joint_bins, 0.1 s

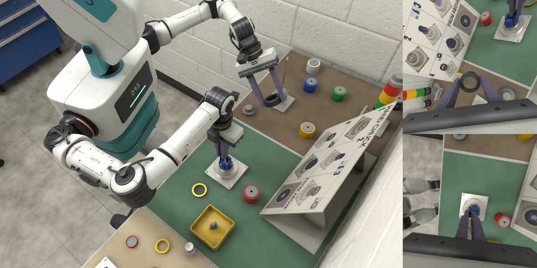R joints 104 17 -89 90 -76 95 0, 447 -33 100, 0 0 -100, 96 -29 0, 9. L joints 96 56 -76 111 -98 76 158, 546 196 152, 52 -24 -82, -85 -26 -46, 58. Torso joints 231. Camera 661 -535 970, -29 51 -81, 92 39 -8

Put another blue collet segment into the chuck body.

127 128 127 128 127 127 128 12 128 128 128 128 128 128 128 97 128
